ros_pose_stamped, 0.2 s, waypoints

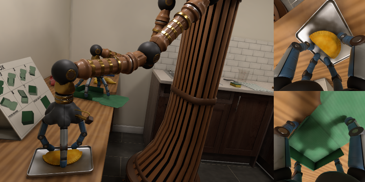R 577 -168 879, 2 -1 -100, 51 86 0, 178, tips 0 -100 179, 116 0 177, 1 98 180, -132 -1 169. L 748 493 870, 0 -4 -100, -5 100 -3, 79, tips 0 91 179, 37 0 179, 0 -8 177, -38 0 179. Camera 733 1163 1297, -33 -90 -28, -94 30 13
right_pose: {position: {x: 0.5774, y: -0.1684, z: 0.8795}, orientation: {x: 0.265, y: 0.964, z: -0.002, w: 0.010}}
right_gripper: {position: 0.1777}
right_thumb: {thumb_x: 0.0000, thumb_y: -0.0996, thumb_z: 0.1792}
right_index: {index_x: 0.1162, index_y: 0.0003, index_z: 0.1767}
right_middle: {middle_x: 0.0005, middle_y: 0.0977, middle_z: 0.1795}
right_ring: {ring_x: -0.1321, ring_y: -0.0015, ring_z: 0.1687}
left_pose: {position: {x: 0.7481, y: 0.4928, z: 0.8698}, orientation: {x: 0.024, y: -1.000, z: 0.017, w: 0.000}}
left_gripper: {position: 0.0794}
left_thumb: {thumb_x: 0.0000, thumb_y: 0.0912, thumb_z: 0.1792}
left_index: {index_x: 0.0372, index_y: 0.0001, index_z: 0.1790}
left_middle: {middle_x: 0.0000, middle_y: -0.0079, middle_z: 0.1774}
left_ring: {ring_x: -0.0376, ring_y: -0.0001, ring_z: 0.1791}

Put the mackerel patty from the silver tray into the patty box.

right_pose: {position: {x: 0.5836, y: -0.1710, z: 0.8779}, orientation: {x: 0.197, y: 0.980, z: 0.001, w: 0.004}}
right_gripper: {position: 0.1630}
right_thumb: {thumb_x: 0.0010, thumb_y: -0.0916, thumb_z: 0.1812}
right_index: {index_x: 0.1159, index_y: 0.0003, index_z: 0.1769}
right_middle: {middle_x: -0.0024, middle_y: 0.0871, middle_z: 0.1815}
right_ring: {ring_x: -0.1295, ring_y: 0.0004, ring_z: 0.1703}
left_pose: {position: {x: 0.7480, y: 0.4928, z: 0.8697}, orientation: {x: 0.024, y: -1.000, z: 0.018, w: 0.000}}
left_gripper: {position: 0.0792}
left_thumb: {thumb_x: 0.0000, thumb_y: 0.0910, thumb_z: 0.1793}
left_index: {index_x: 0.0371, index_y: 0.0001, index_z: 0.1790}
left_middle: {middle_x: 0.0000, middle_y: -0.0077, middle_z: 0.1774}
left_ring: {ring_x: -0.0374, ring_y: -0.0001, ring_z: 0.1792}
